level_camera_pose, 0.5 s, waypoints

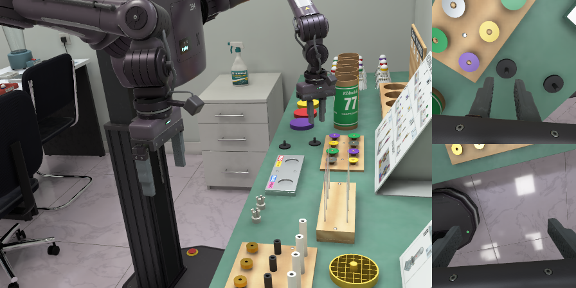R -138 385 800, 0 100 0, -40 0 -92, 110. L 261 530 1396, -1 100 0, -96 0 -26, 26. Camera 618, -4 38 92, 99 11 0
R465596450500600500460500408110 L565633599499600500404500474026

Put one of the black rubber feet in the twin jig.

R465596450500600500460500409110 L563642600500600500402500479026
